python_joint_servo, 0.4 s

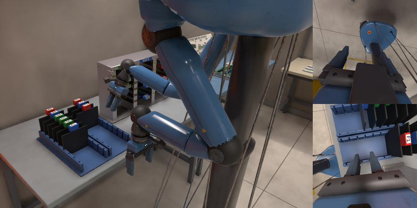R joints -24 15 97 19 -94 118, 510 51 183, 13 41 -90, 99 -2 13, 31. L joints 0 -49 140 0 -92 1, 151 216 124, 0 0 -100, 0 -100 0, 94. Torso joints 806. Base. Camera -374 787 792, 56 -69 -45, -76 -65 5
right.servo_j([-0.410, 0.263, 1.689, 0.333, -1.646, 2.054])
right.gripper.move(0.031)
left.servo_j([-0.008, -0.849, 2.451, -0.003, -1.603, 0.009])
left.gripper.move(0.094)
torso.move(0.806)
base.move(0.000, 0.000, 0.000)

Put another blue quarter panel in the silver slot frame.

right.servo_j([-0.431, 0.336, 1.587, 0.380, -1.708, 2.117])
left.servo_j([-0.011, -0.850, 2.452, -0.003, -1.602, 0.012])
